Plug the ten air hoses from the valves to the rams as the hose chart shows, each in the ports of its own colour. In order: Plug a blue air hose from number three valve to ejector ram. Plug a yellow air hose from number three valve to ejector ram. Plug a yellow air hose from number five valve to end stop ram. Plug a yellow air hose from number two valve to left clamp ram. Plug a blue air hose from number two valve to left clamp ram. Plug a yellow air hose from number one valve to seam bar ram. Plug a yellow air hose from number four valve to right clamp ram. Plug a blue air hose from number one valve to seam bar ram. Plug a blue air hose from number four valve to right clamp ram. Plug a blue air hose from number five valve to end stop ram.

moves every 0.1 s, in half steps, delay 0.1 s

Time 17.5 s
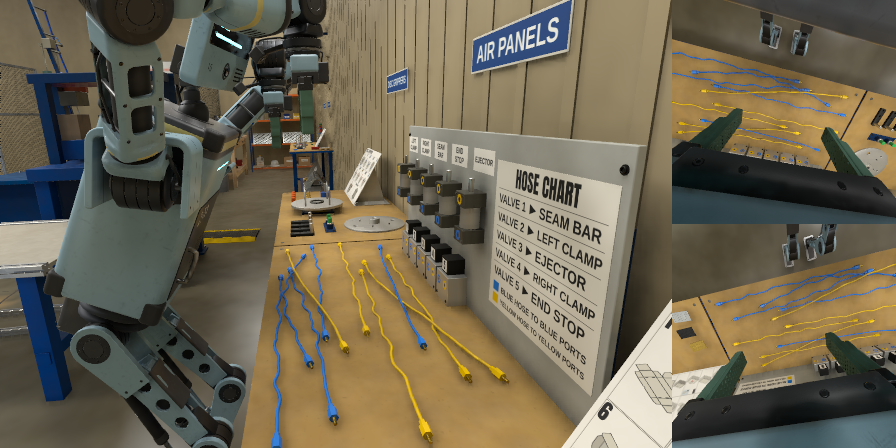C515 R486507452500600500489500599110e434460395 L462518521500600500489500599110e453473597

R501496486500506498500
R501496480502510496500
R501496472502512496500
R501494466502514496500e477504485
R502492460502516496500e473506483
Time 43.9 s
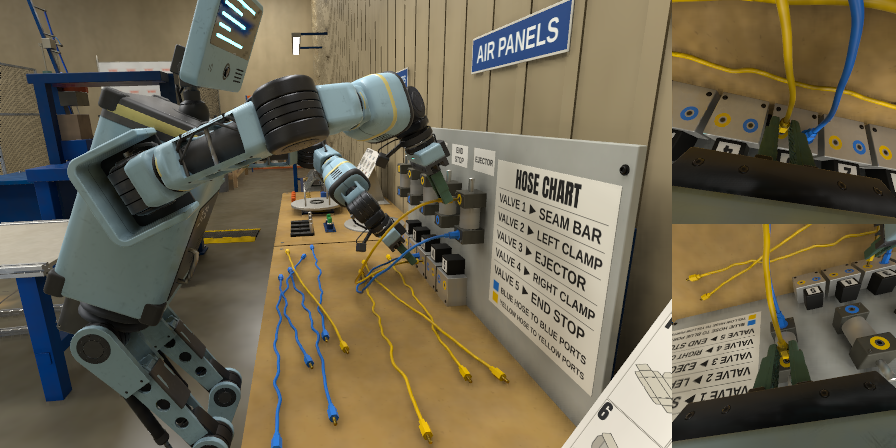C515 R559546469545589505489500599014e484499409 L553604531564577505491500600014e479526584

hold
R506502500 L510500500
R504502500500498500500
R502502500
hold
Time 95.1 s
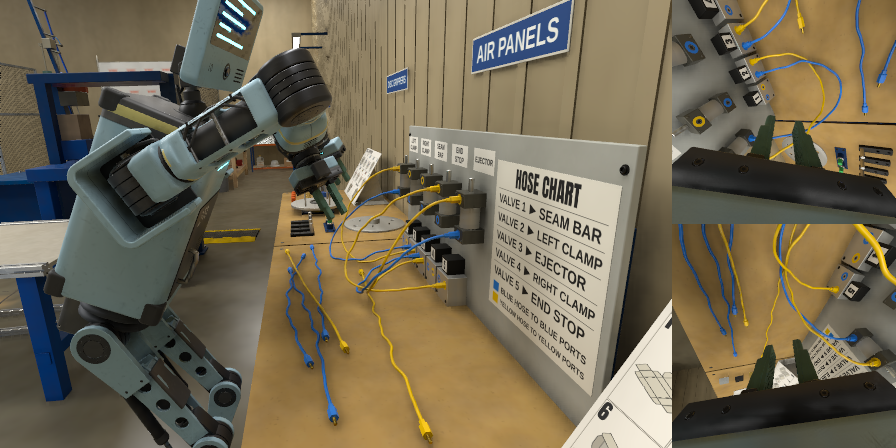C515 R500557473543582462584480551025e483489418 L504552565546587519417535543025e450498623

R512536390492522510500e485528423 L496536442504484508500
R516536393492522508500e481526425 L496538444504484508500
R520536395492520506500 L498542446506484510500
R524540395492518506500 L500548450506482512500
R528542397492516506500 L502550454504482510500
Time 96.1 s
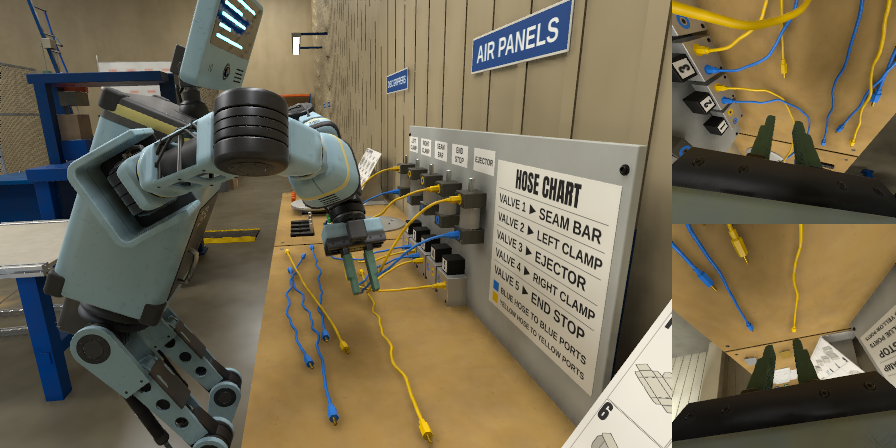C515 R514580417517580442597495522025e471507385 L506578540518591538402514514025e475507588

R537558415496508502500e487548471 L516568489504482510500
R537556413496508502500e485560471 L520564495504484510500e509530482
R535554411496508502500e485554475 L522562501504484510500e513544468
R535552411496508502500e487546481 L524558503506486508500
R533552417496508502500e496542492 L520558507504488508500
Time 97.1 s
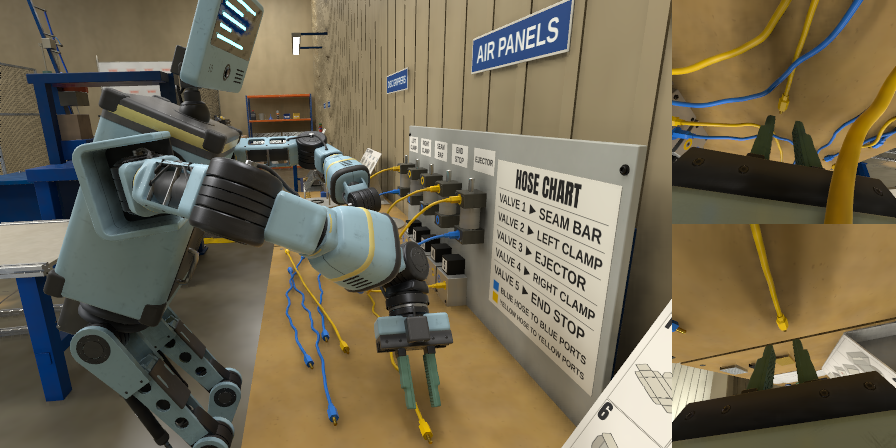C515 R530604378506576436600500509025e468525378 L514605539496589545400500491025e481526576

hold
hold
hold
R502518502 L504518498
R506538504 L508538496
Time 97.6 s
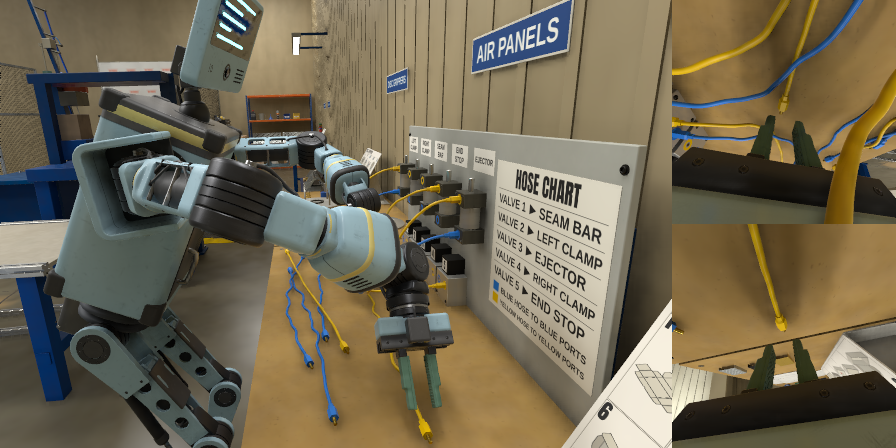C515 R530605379507576436600500510025e469526379 L515606539496589545400500491025e481526575

R506544502 L506544496
R502536500 L502536498
R498522500 L500524500
R498512500 L498514500
R500506500
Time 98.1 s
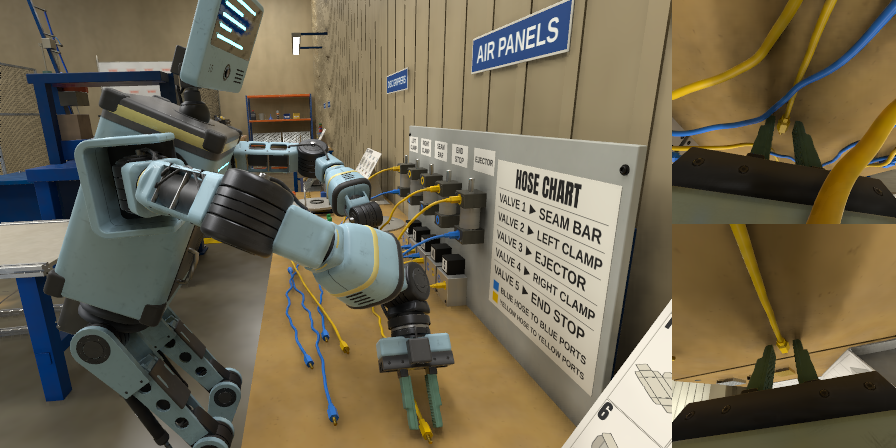C515 R530613379507576436600500510025e471530381 L515614539496589545400500491025e481532573

L500502498
hold
hold
R500500500500502500475 L500500500500498500475
hold
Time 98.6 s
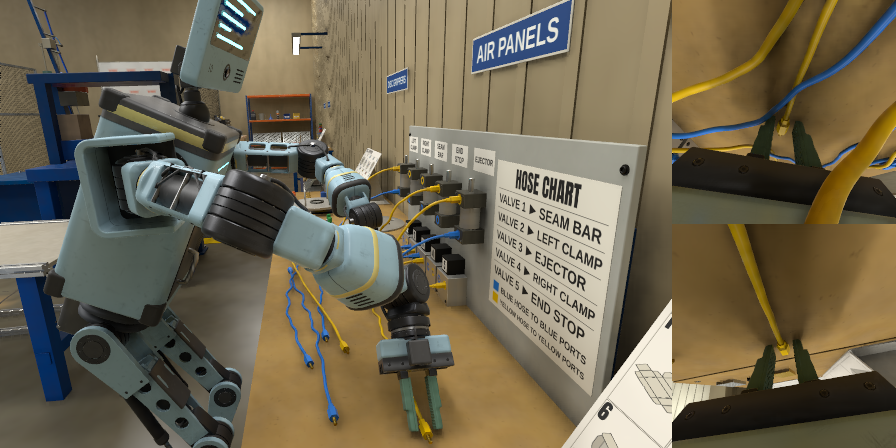C515 R530614379506576436600500509016e471530381 L515614538496589545400500491017e481532573

hold
hold
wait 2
R498486500 L496486500
R492470500 L492470498
R480458499 L480456497
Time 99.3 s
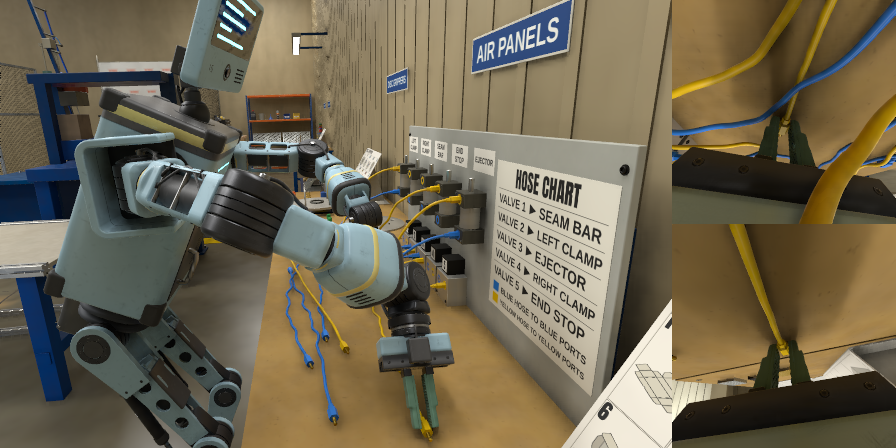C515 R530611379506576436600500509014e470528380 L515611538496589545400500490014e481530574

R466454497e461490467 L466452499
R452454494 L450454498
R442460492500500502500 L440460496
R438464494 L434464496
R438462494500500500500 L434460494
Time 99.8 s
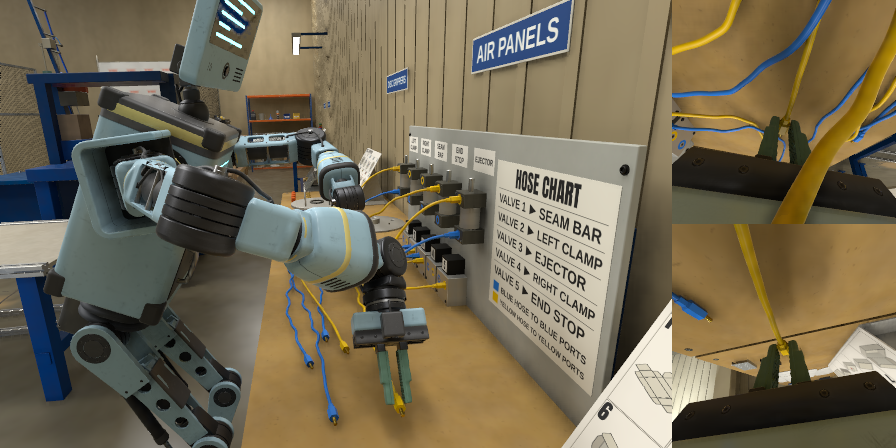C515 R517599378506577436600500509014e457526370 L501600537496589545400500491014e480521580

R438464494 L434460494
R440464494 L438462494
R446460502 L448460502
R454454512 L460458510502502502500e491464518
R469446533500490502500 L481452521500512500500
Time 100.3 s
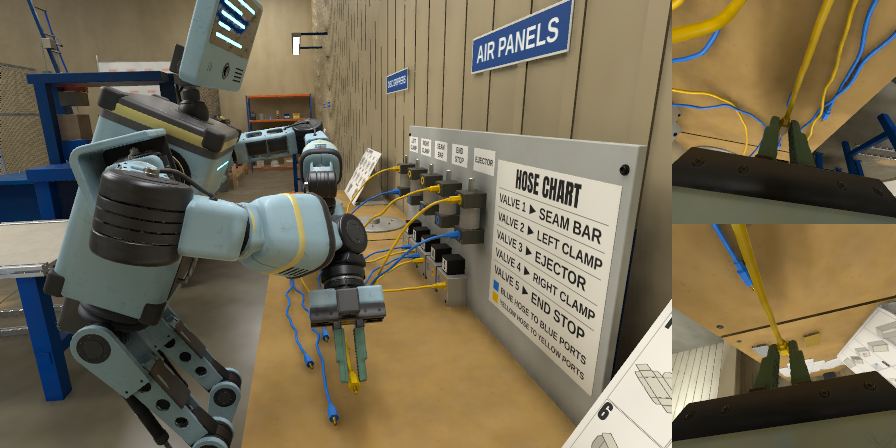C515 R501588378507577436600499510014e443525362 L486589537496589545400500491014e478514584

R484436549500480502500 L503448534500522500500
R494432566500476500500e514476505 L520444545500526502500
R499430576500476500500e530468513 L530442549502528502500
R505428580498476502500e541464522 L534440549502528500500
R507432582500474502500e547458530 L534438549500528500500
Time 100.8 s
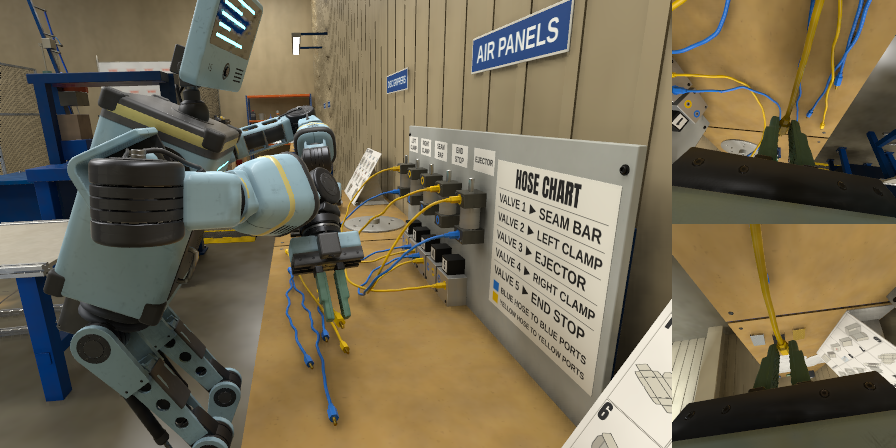C515 R499570396520577439595500531014e447519365 L491573548507589545401500515014e472503596

R509436586500472500500e549458532 L534438549500528500500
R509440590500472500500e551450538 L530442547500530500500
R510444594500472500500e554442548 L528448543500530500500
R512446599500472500500e550426556 L529454539500530500500
R514452599502470500500e544430562 L527460535500530500500
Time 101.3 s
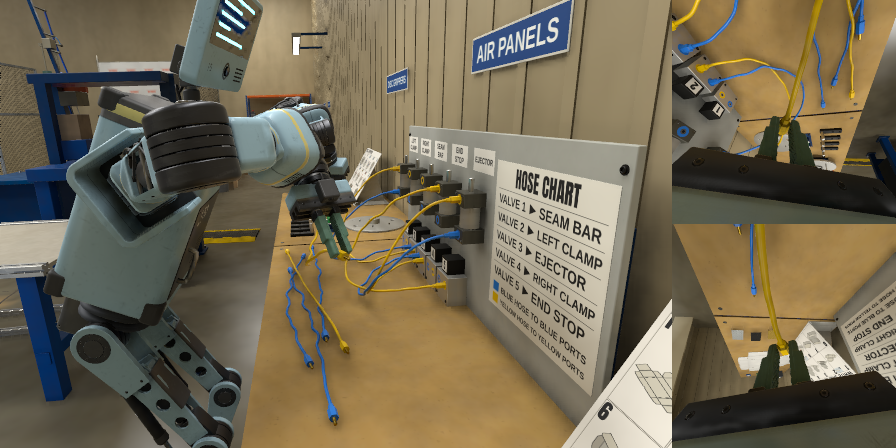C515 R502554421535576446584500555014e461503377 L499558560518589541409500541014e462497609

R512454599502470500500 L523466531500530498500
R514460601500468500500 L517474525500530498500
R516466605500466500500 L513484519502530500500
R520470609500466500500e537462571 L512494512502528500500
R522472609502466500500e531464573 L512504508500528500500
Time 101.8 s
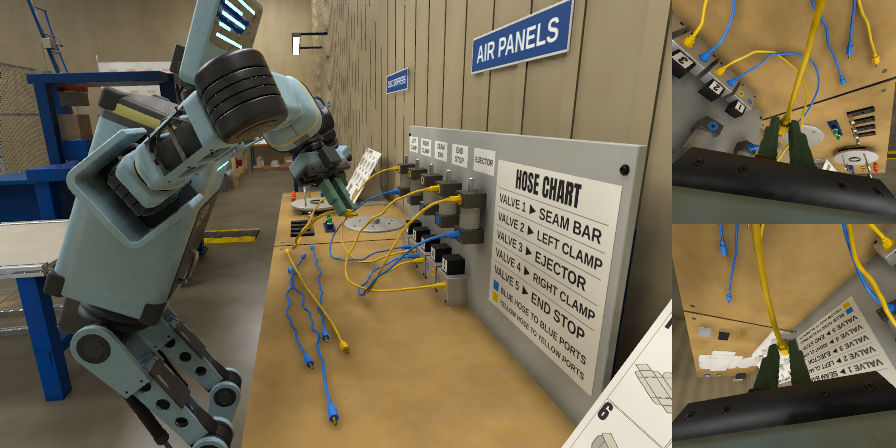C515 R506543449550576459564500577014e472491395 L504553567530589535424500565014e455497617

R520474609502466500500 L512518506500530500500
R518474609500466500500 L516528507500530500500
R518476609500466500500 L522542507500530500500
R522476609500466500500 L528552509498530500500
R524480611502468500500e517488571 L534562509498530500500e497532518
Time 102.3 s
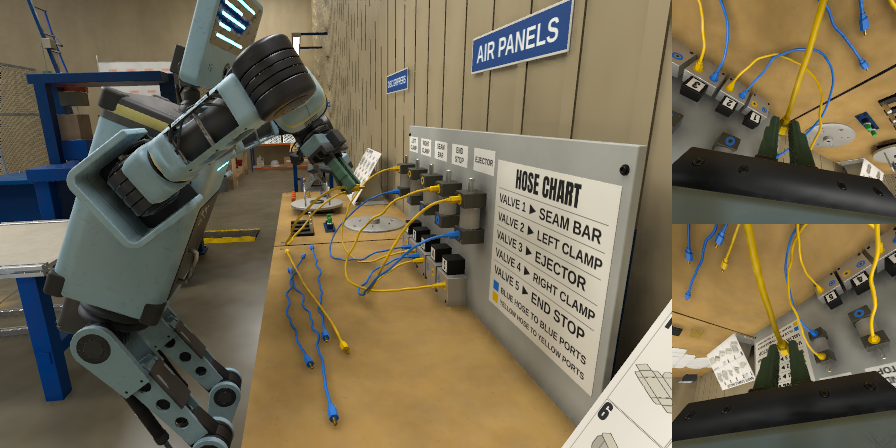C515 R511536478560577476537501593014e480485415 L509562569538589525445500584014e453504623

R526484611502468500500e515490571 L538566509500528500500
R530490609500468500500 L538572509500528500500
R534498607500470498500 L538576509500526500500
R538508606502474498500e525530569 L536576511500524498500
R542514604502476500500e521530571 L536574511498524498500
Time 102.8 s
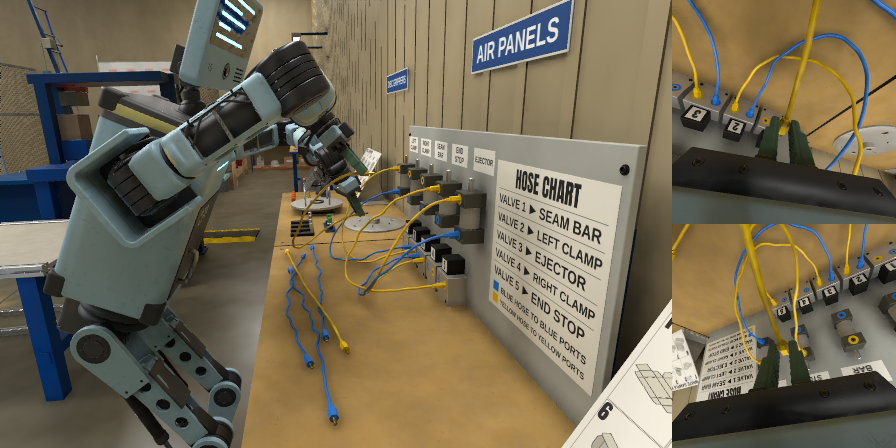C515 R519535508564577493510500600014e485487435 L519581571543589515468499595014e454514625

R548524596502478500500e515528569 L538574511498526500500
R555528590500480498500e514534565 L542576512500524500500
R563534582500484498500e512538564 L552570510500520500500
R569532573502486500500 L558560510500516500500
R566526547502490498500 L550538508500510498500
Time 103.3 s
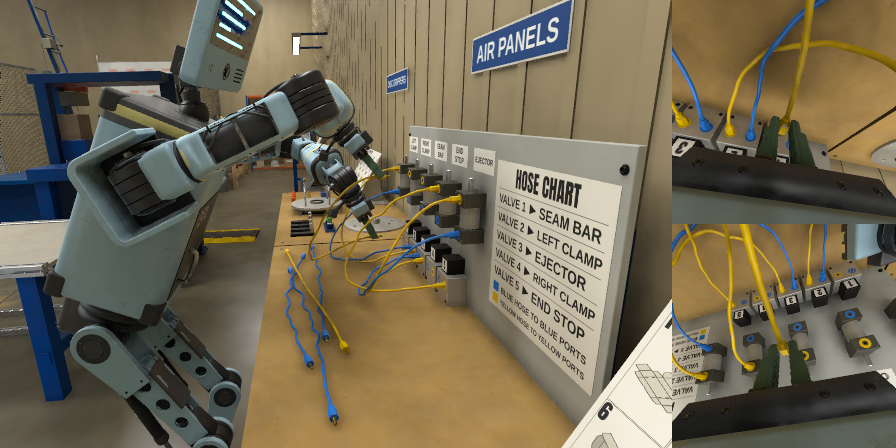C515 R534542532563577504493500600014e488496453 L532600575545589506488499599014e457523623

R557518522 L538520501500506498500
R542510508 L530506499
R528506503500500500500 L524504499
R518506501 L518504501
R512504500 L512504502
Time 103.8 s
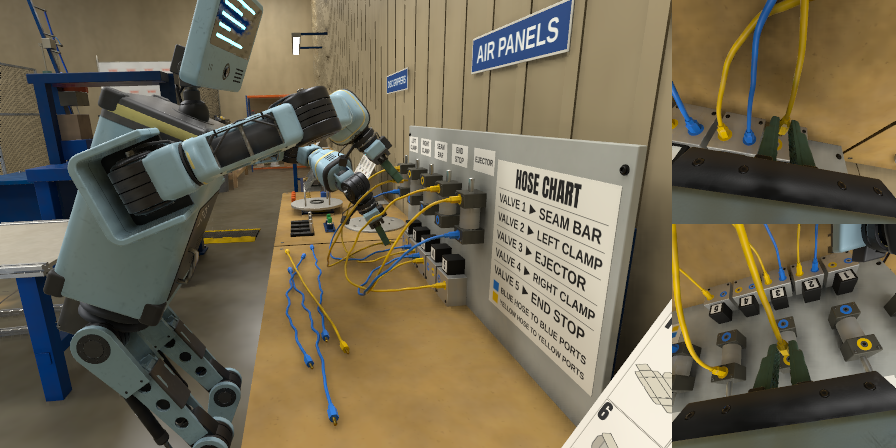C515 R544545536564577506491500600014e489500458 L540603575545589505490499600014e461526620

R506502500
R502500500
hold
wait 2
R512500500500498500500 L514500501
R524500501 L526500501500502502500
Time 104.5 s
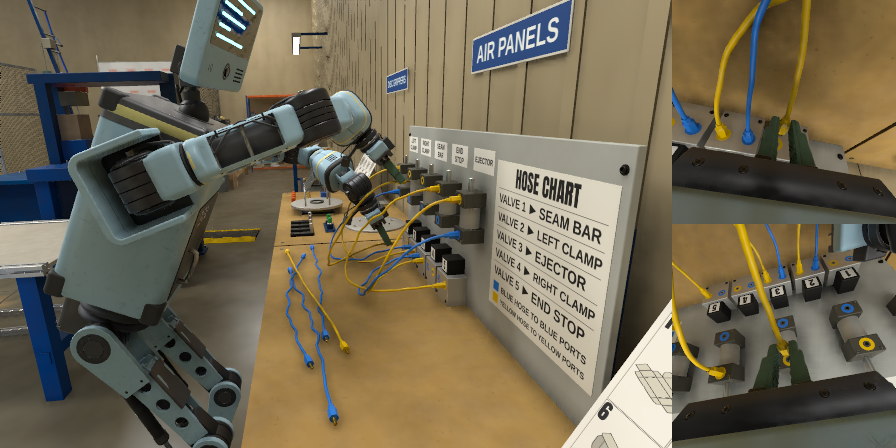C515 R545545536564577506491500600014e489501458 L541604575546589505490500600014e461526619

R530502501500498500500 L532502501
R530502501500498500500 L532500501498502500500
R524500501 L526500501
R520498503 L520500501
R516500503 L516500501
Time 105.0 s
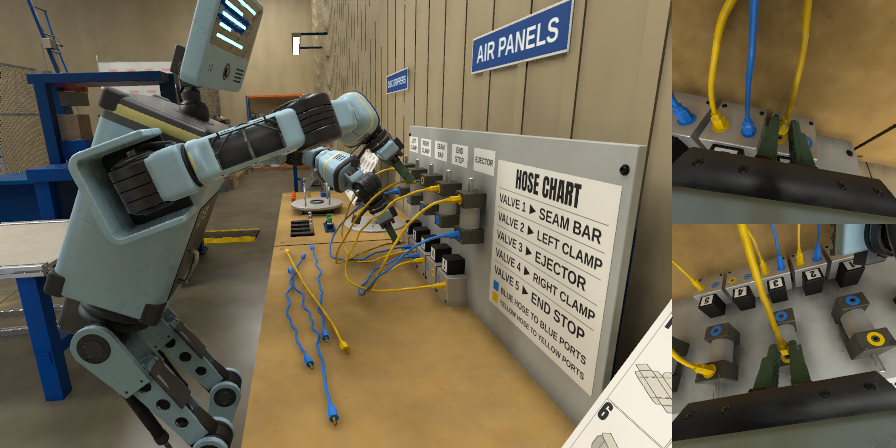C515 R552546536564577507489500599014e489503461 L548604576545589503492500600014e465528615

R514500501 L514500501
R510500500
hold
L506502500
hold
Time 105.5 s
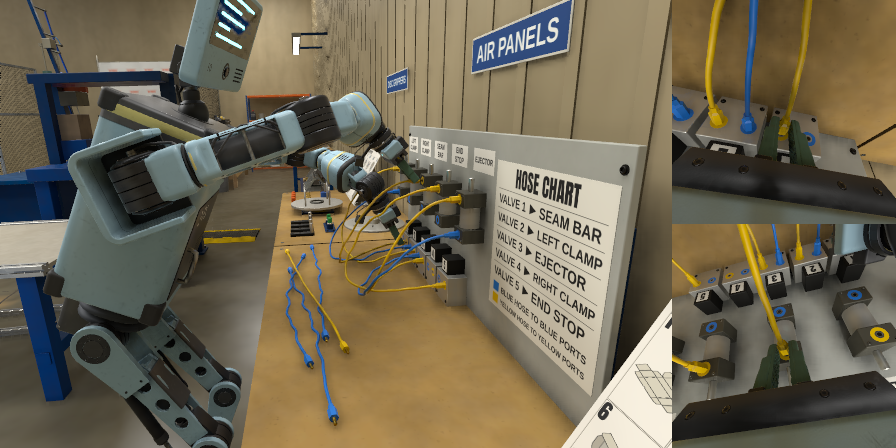C515 R554545536564577507489500599014e489504462 L550604576545589504491500600014e465528614

L504500500
R510502500 L510500500
R516500501 L518498501
R520500501 L522500503
R520500501 L524500503
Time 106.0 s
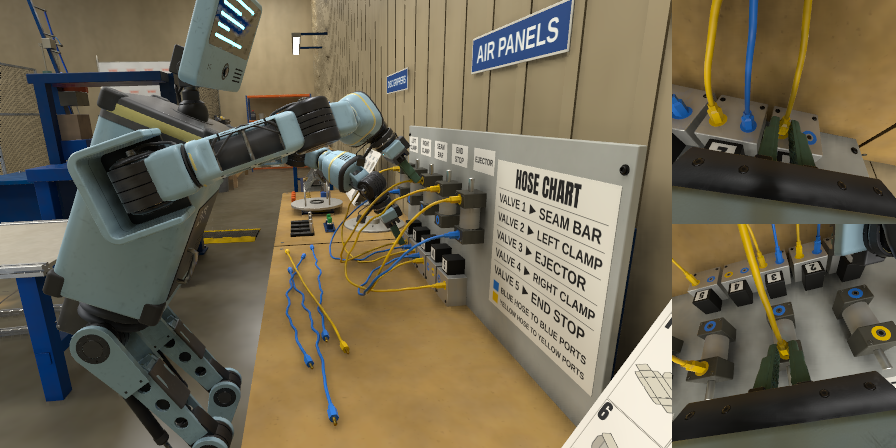C515 R556545537563577507489500599014e488505463 L552604576544590503492500600014e466528612

R522500501 L522500503
R522500501 L522500503
R520500501
hold
R516500501
hold
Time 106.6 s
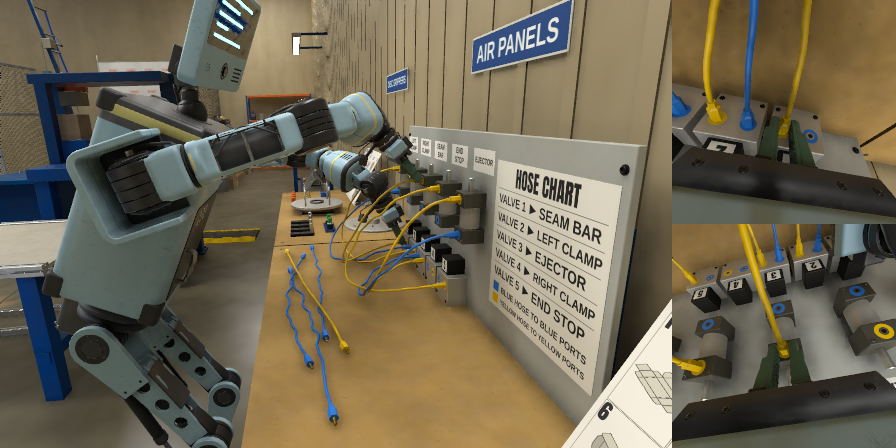C515 R557545537563578507489500599014e488505464 L552604576543590504491500600014e467529612

R514500501
R506500500 L512500502e498490502
R498500498 L502500500e496492508
R496500498 L500500500e496498508
L500500500e500502502
hold
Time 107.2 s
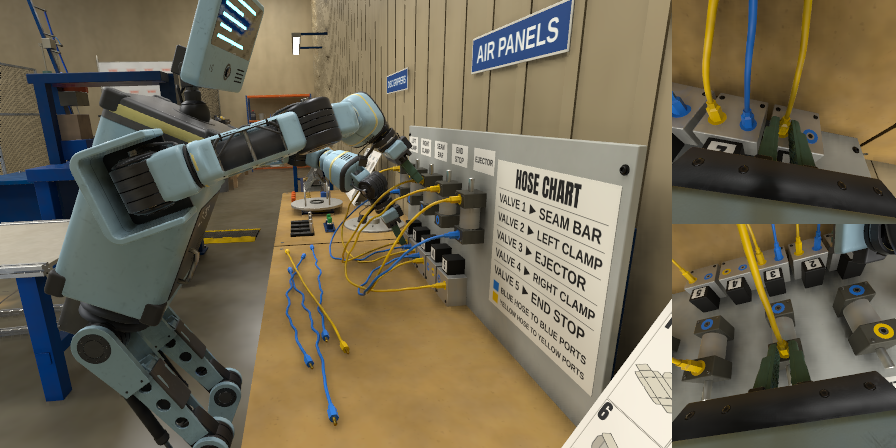C515 R557545537564577507489500599014e489504463 L552604576545589504491500600014e466527613

hold
L498500500
L496500498
L494498498
hold
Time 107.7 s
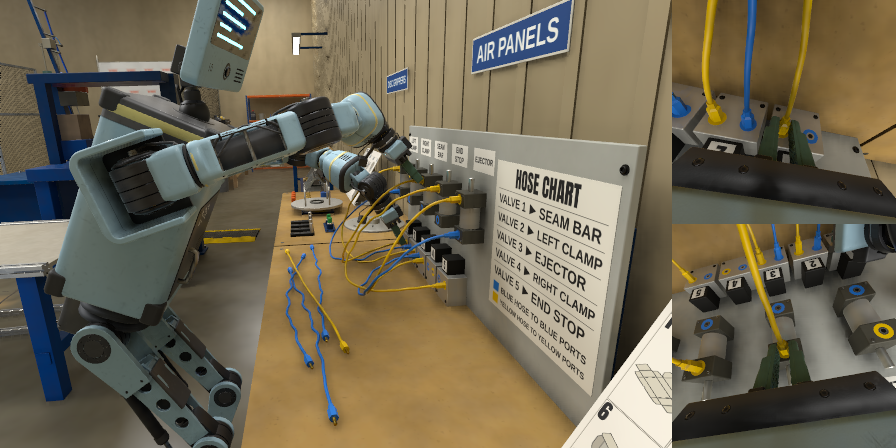C515 R557545537564577507489500599014e489504463 L552604576545589504491500600014e466527613

hold
R498500498500500502514 L496498498500500502514
R500498498500500502511 L496498498500500502511
L496496498
R496494500 L496492500
R480478497500504500500 L486474501500496500500
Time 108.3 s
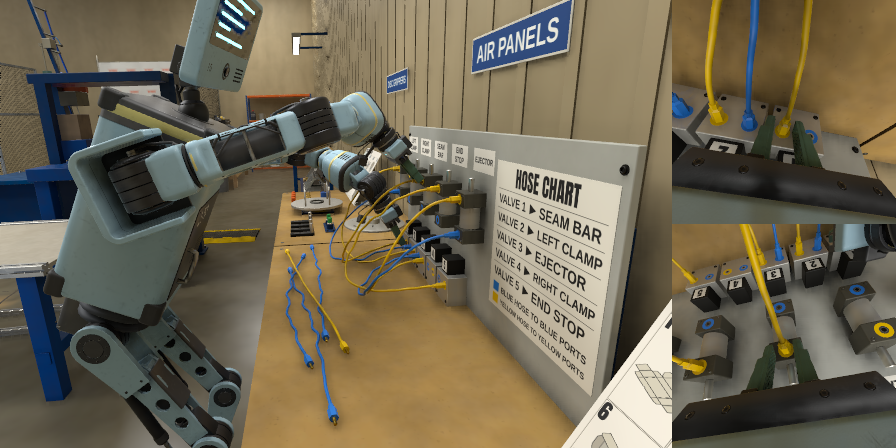C515 R557545536563577507489500599025e488504463 L551603576545589504492500600025e466527613

R464460491500508500500 L474450499502492498500
R443446480500514500500 L458426494502484498500
R427444467500522500500 L448414492504476498500
R420452453498530500500 L442410490504468498500
R420466441498534500500 L438412490504464498500e486440503
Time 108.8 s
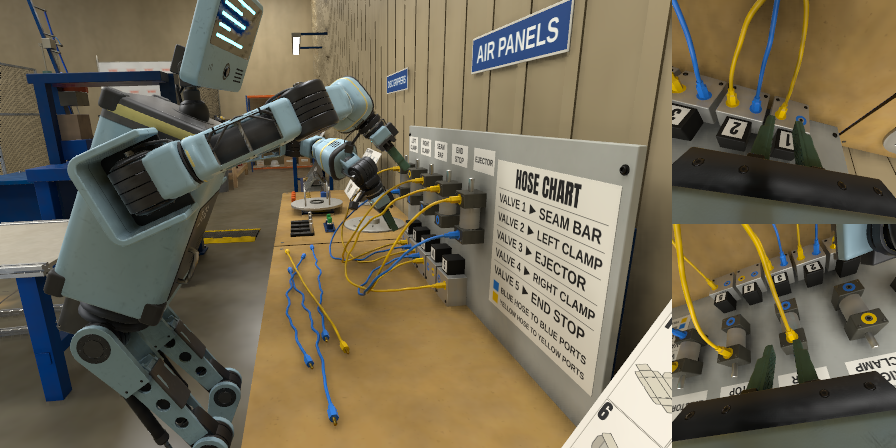C515 R543533531564577499502499600025e486493456 L542586575545588512477498597025e461516618

R423488429500532500500 L436412494504462498500
R427508421500530502500 L434412498506462498500
R431526415500528502500 L434424500506460498500
R437536416500526502500 L434434500506460496500
R441546414498522502500 L432450499506460498500
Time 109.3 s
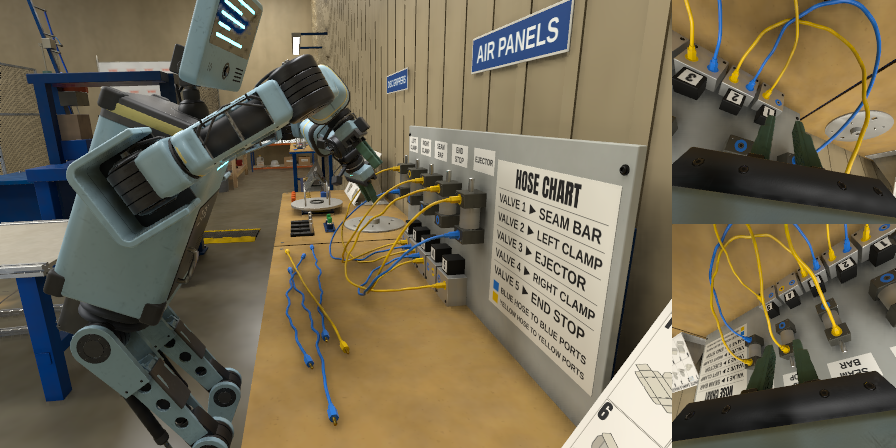C515 R523534511562577482529499596025e485488442 L524564573541586531445496583025e457502618

R445550412498520502500e500504444 L430462501504460498500
R449552412500520500500e488486448 L430476505504460498500
R453552414500522500500e488486452 L428488509506460498500e496480494
R457556416500522502500e498504454 L428500511506462498500e496484492
R463564419500524504500 L430514511506462496500e498480490
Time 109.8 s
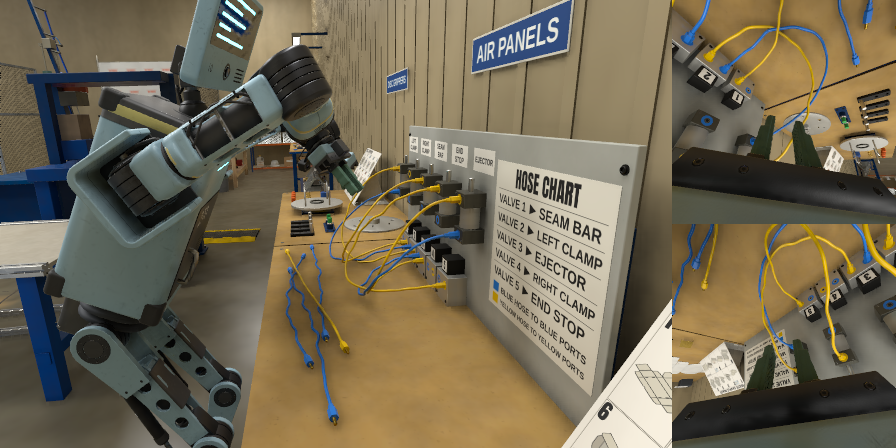C515 R510547488558576470547499588025e484487428 L505556575529583547419495558025e456497617

R469570419500526502500 L425530515504460498500e498484490
R471572419498528500500e501518470 L421542521504460498500e500496498
R473574423498530500500e501512478 L419558525504462498500
R479576427500532500500e505522476 L419570527504464498500
R487582429500532502500e511540476 L425580529504466498500
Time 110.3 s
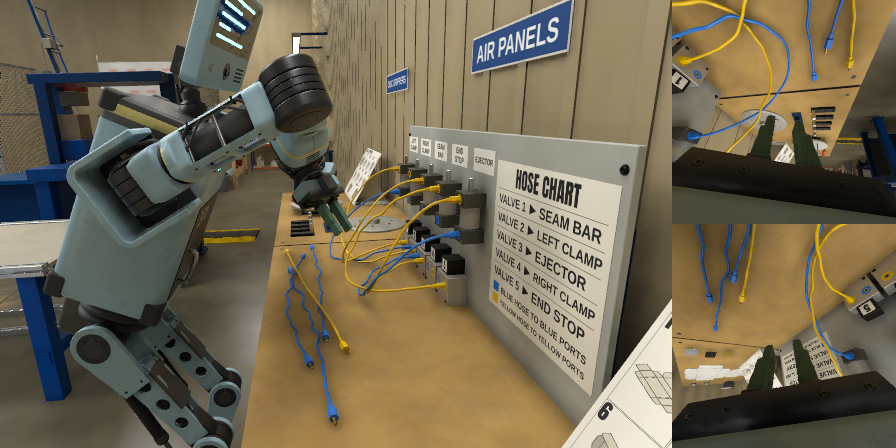C515 R502566466548576457568499574025e485493419 L484567580513580558404496526025e456498617

R493586434500534502500 L429584529504470498500
R496588436500536500500 L431584529504472498500
R496588438500536500500 L433584531504472498500
R498588440500536500500 L433582529502472498500
R500584442500536500500e503570468 L435580528502474498500
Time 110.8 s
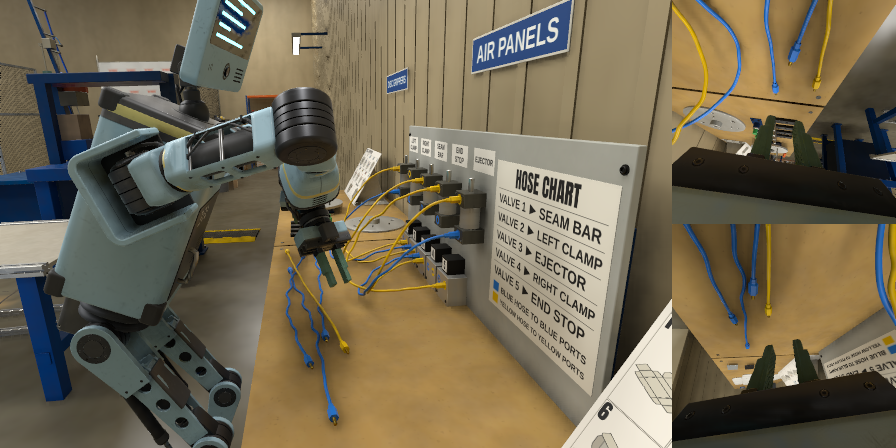C515 R500590448531577444588500548025e489509413 L465590588497578563400498498025e457513622

R500572450500530500500e501558472 L445570524502478498500e491560518
R497554462500522500500 L459556518502484498500
R499530480500512500500 L476532511
L492508504500498500500
L498500500500498500500
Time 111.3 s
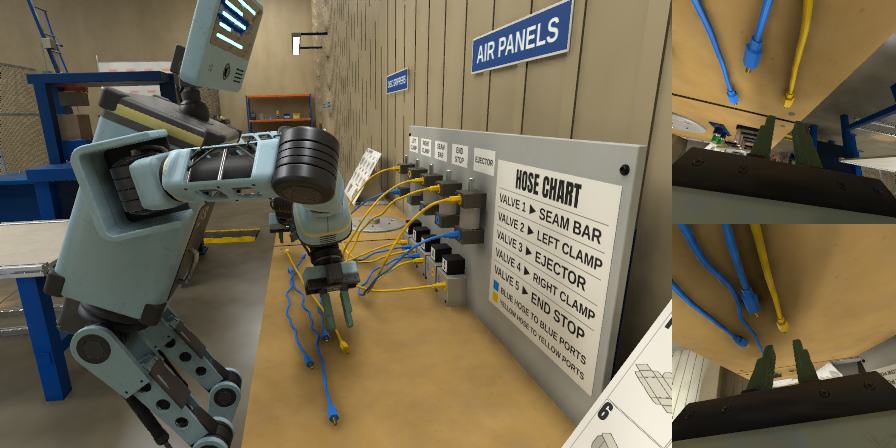C515 R500604438518577438596500528025e488518408 L454604593489577563401500484025e456523625

hold
hold
R502518498 L502522500500496500500
R506534496500502500500 L504540502500492500500
R506540496 L502544502
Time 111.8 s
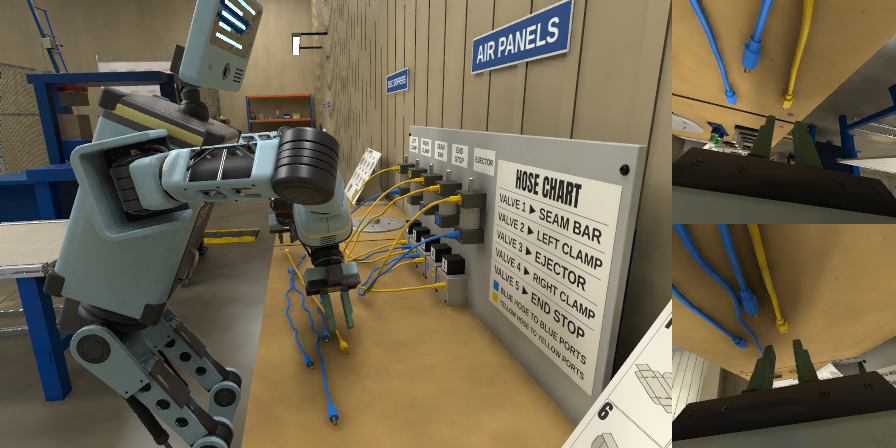C515 R500607438518577438596500528025e489521409 L454607593487577563402500481025e457526624

R504536498 L500536502
R500526500 L500524500
R500514500 L500512500
R500506500
L500502500
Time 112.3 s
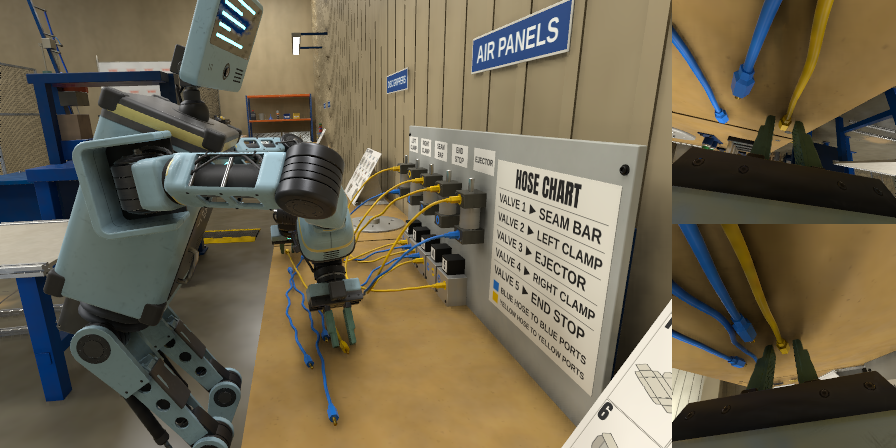C515 R501614437518577438596500528025e490525410 L454614593486576563402500479025e457530623

hold
R500500500500500500475 L500500500500500500475
hold
hold
hold
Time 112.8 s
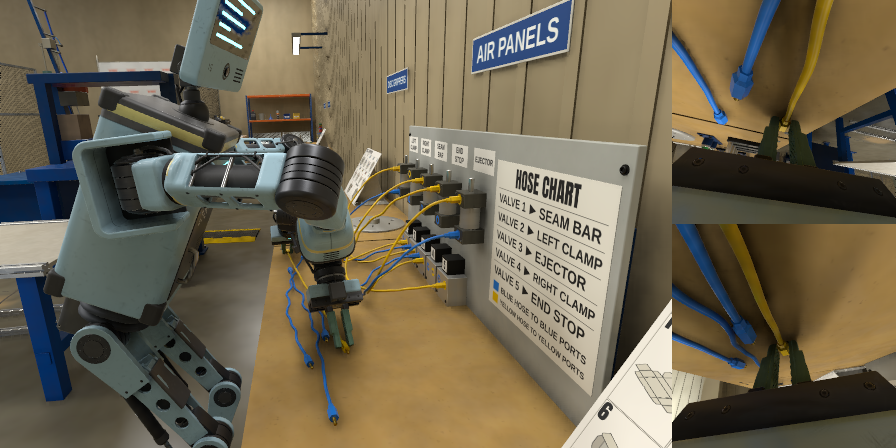C515 R501614438518577438596500528014e490525410 L454614593486576563402500479014e458530623

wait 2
R500466504500498500500 L502466496500502500500
R498430510500496500500 L504430492500504500500e496452504
R495406516502494498500 L506408488500506500500
R491400522502490498500e488434496 L510402488500508500500
R488404540502486500500 L531408487500512500500
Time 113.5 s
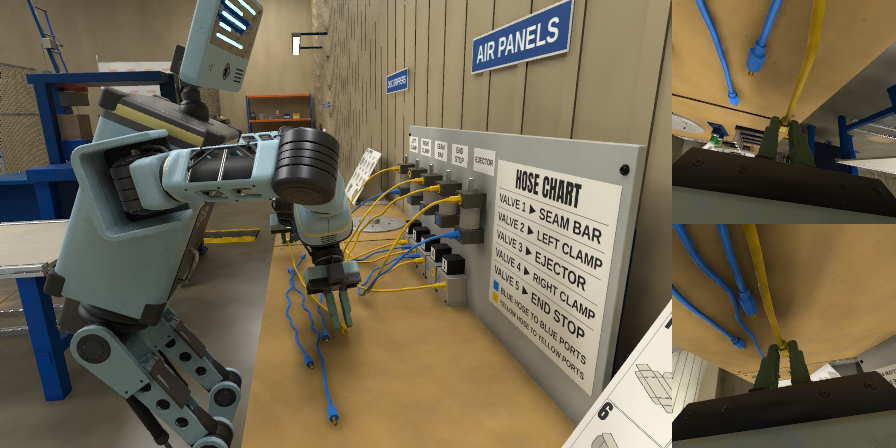C515 R500598440521577440595499531014e487513408 L455598591489577563401500483014e455518625

R482416559502482500500 L553420484500516500500
R479422571502478498500 L569426481502520500500
R477426573504476496500e502448548 L571432479502524502500e507434468
R477426575504474496500e492426558 L567436479500528500500e503424468
R481428577504472498500e486424558 L559438478500534498500e497438476
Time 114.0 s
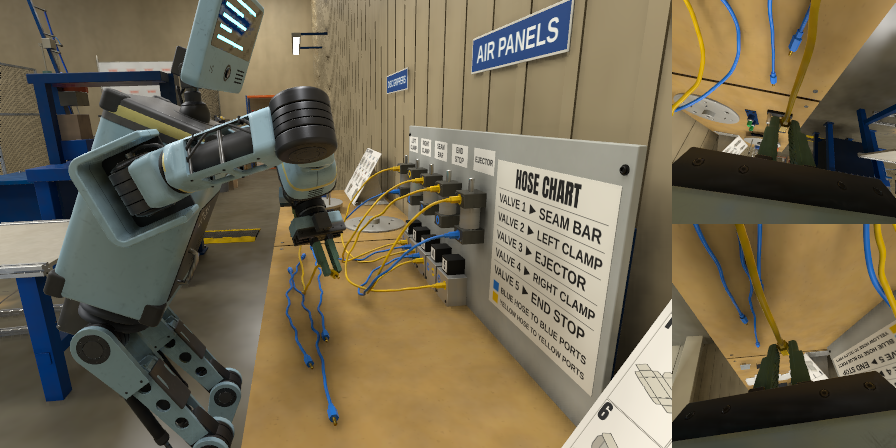C515 R495576457534578448587496549014e487497419 L471577587500577564400500501014e456502619

R489436578506468498500e484442545 L547444478500536500500
R497444576508464496500e487462532 L539450479500534500500
R507452568506464496500 L535456477500534500500
R514460561506464496500 L533460479500536500500
R520470553506464496500 L533464481500536500500
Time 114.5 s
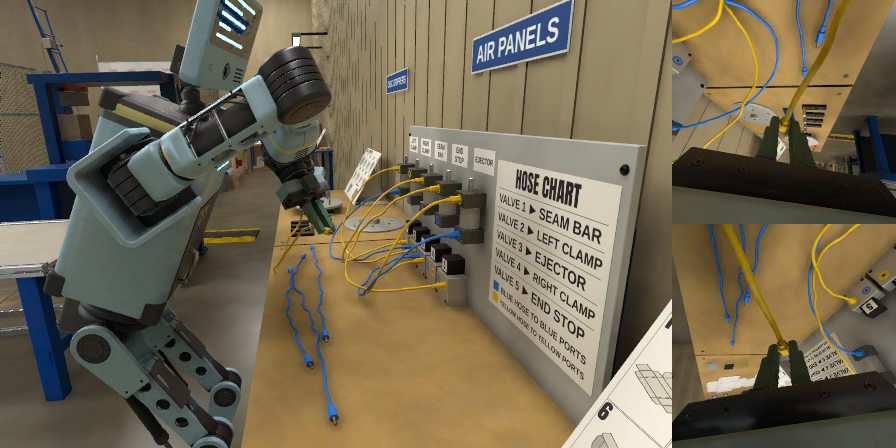C515 R494560477550579465567490574014e484486427 L482564581521577561406500533014e453493617

R522476547508462494500 L531466483500536500500
R528484543508462494500e503512478 L535470485500534498500
R533492539506462496500 L539472485500534498500
R541506536506464496500 L545472484500536500500
R551516534508464494500 L549474484500536500500
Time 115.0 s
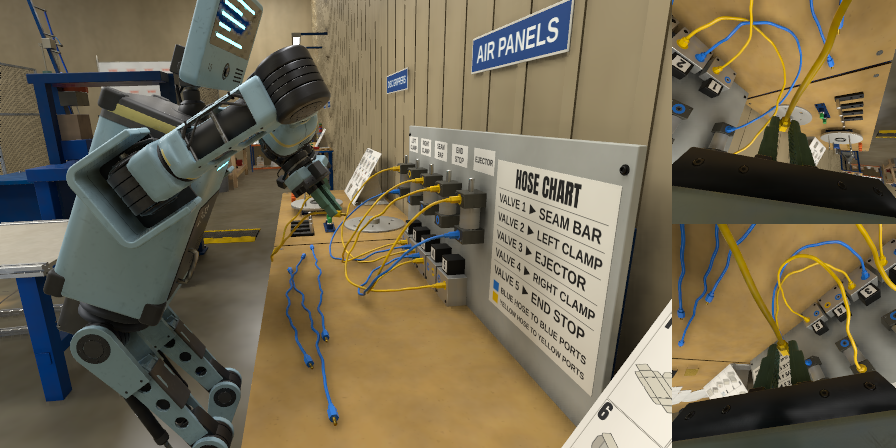C515 R501556489561578490537483591014e484489423 L492555576540576551422500562014e449491620

R561534530508464496500 L551478486500534500500
R571552525506464496500 L553478486498534500500
R575566517506468496500 L557480486498536500500
R574574509506472496500 L558482488500536500500
R574578505504476496500e511556478 L560484488500536500500
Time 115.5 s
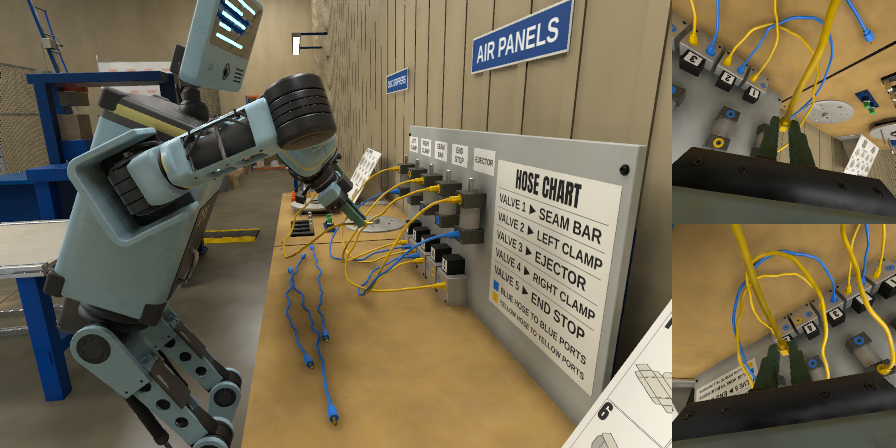C515 R519568496563576514506477597014e488503414 L507549573554577534446500584014e446492623

R574578503504480498500e509552486 L560486488500536500500
R576576501504484498500e510554496 L560486490500536498500
R578576503502488498500e512554504 L562484490500534498500
R573576517e517550529 L572486491500534500500
R563574532e520548551 L578492493500532500500
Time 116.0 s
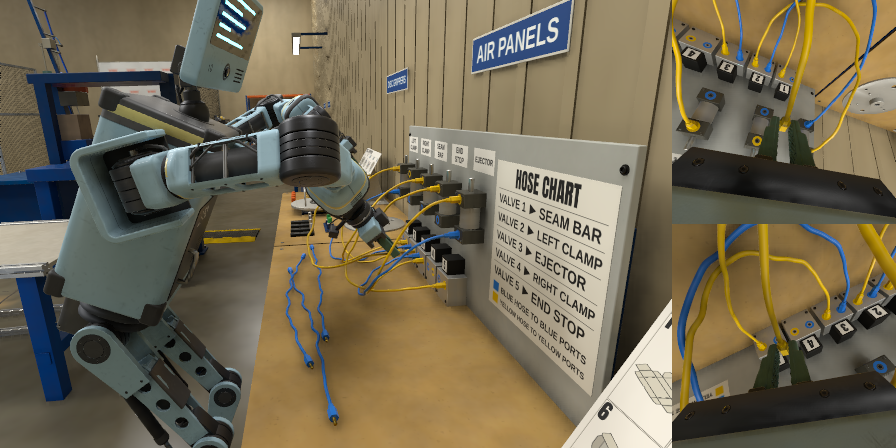C515 R539588497562574526490475596014e491517416 L524545570563577515476500597014e447495625

R539560537 L570500499498522500500
R517542535 L554504500498512500500
R505530526 L538504499
R501520518 L526504499
R502514512 L518504501
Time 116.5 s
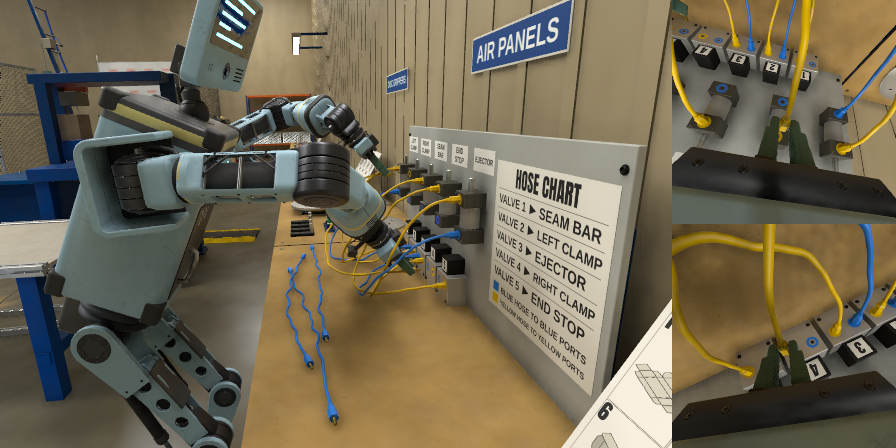C515 R547601506562574526490475596014e494525426 L539545569564577506491500600014e451498622

R502510510 L512504502
R502506506
hold
hold
hold
